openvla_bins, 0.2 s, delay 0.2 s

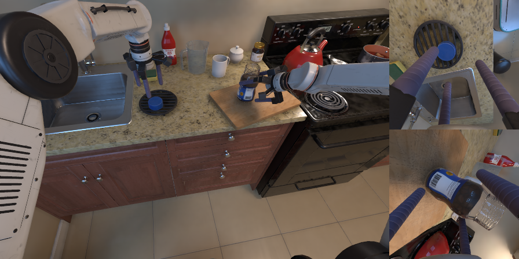R 253 -188 807, -47 -10 88, -88 -6 -47, 116. L -179 -169 744, 1 64 77, 10 77 -63, 86. Camera 596, 0 -65 -76

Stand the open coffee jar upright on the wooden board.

136 121 101 127 128 128 255 128 128 127 128 128 128 188
